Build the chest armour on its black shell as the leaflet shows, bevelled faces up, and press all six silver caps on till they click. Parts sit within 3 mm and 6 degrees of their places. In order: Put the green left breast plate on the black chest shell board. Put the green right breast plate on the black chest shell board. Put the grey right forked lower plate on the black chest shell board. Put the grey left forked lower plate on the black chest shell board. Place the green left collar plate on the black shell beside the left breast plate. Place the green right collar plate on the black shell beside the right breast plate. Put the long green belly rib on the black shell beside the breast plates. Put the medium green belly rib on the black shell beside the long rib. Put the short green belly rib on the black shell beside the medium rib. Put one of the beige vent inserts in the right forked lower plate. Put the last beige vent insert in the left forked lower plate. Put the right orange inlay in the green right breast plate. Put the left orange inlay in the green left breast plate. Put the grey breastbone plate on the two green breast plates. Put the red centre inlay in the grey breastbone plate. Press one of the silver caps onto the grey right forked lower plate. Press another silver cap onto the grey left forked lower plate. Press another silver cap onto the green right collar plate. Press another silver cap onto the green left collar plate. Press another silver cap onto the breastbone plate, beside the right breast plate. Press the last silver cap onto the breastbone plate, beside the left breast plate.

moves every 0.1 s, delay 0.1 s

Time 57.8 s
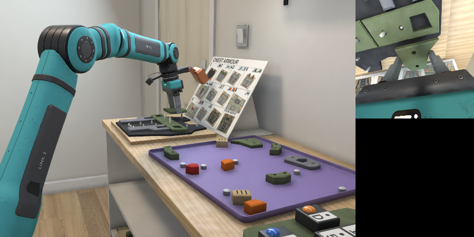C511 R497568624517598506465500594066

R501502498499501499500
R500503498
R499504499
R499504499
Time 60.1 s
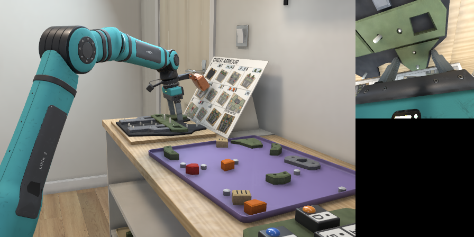C511 R498575623517598506466501594078

R500476495
R503464489500501499500
R509464473500504500500
R517471453500509500500
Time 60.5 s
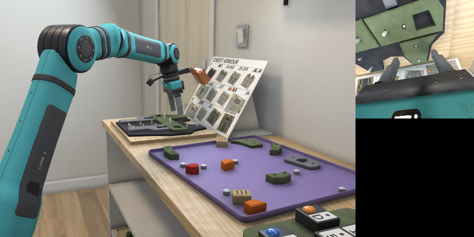C511 R499565620518598505468501595078

R523484435500516500500
R526492427500524500500
R528497425500531500500
R531498426500535500500
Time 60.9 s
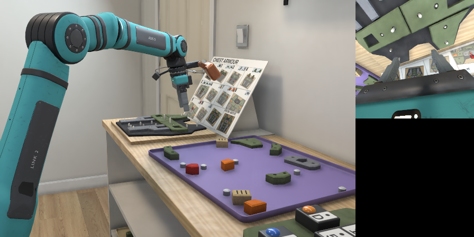C511 R508562596518598501493500600078

R536499428500536500500
R540498430500537500500
R546499435499537500500
R552498439499537500500
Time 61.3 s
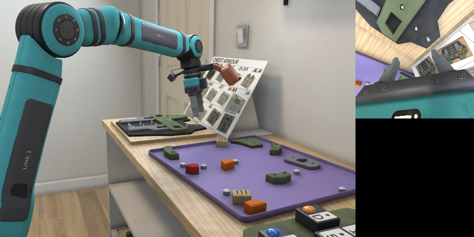C511 R522562572516599494537499593078

R557499445499536500500
R562499450499535500500
R562501456499531500500
R560505461499525499500
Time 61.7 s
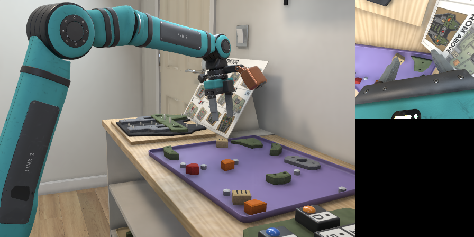C511 R543562554511599488572500569078

R551512468500517499500
R538518476500509499500
R524522484500504500500
R512519492
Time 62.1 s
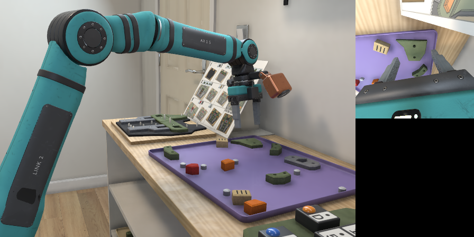C511 R558568545510599486582500557078

R504513496
hold
hold
hold
